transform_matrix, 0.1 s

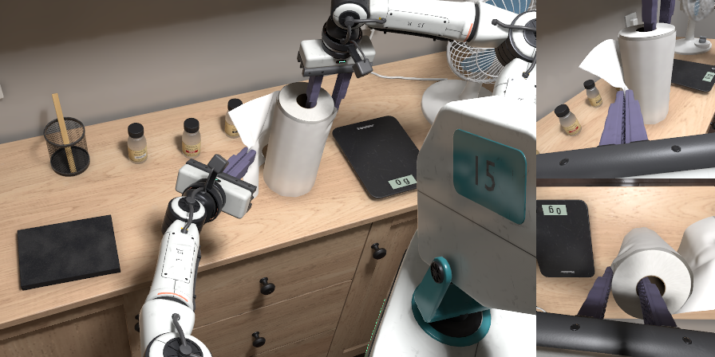R 385 -450 1051, 7 -9 -99, 80 60 0, 38. L 474 -296 1012, -2 -94 -33, -100 3 -2, 2. Camera 176 516 1962, 19 -62 -76, -92 -39 9
right matrix: -0.592 0.804 0.066 0.385 0.799 0.595 -0.086 -0.450 -0.108 0.001 -0.994 1.051; gripper: 0.038
left matrix: -0.030 -0.999 -0.024 0.474 -0.328 0.032 -0.944 -0.296 0.944 -0.020 -0.329 1.012; gripper: 0.002

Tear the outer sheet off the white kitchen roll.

right matrix: -0.589 0.805 0.068 0.385 0.800 0.593 -0.092 -0.451 -0.115 0.000 -0.993 1.051; gripper: 0.030
left matrix: -0.108 -0.993 -0.039 0.476 -0.459 0.085 -0.884 -0.271 0.882 -0.078 -0.465 1.040; gripper: 0.000
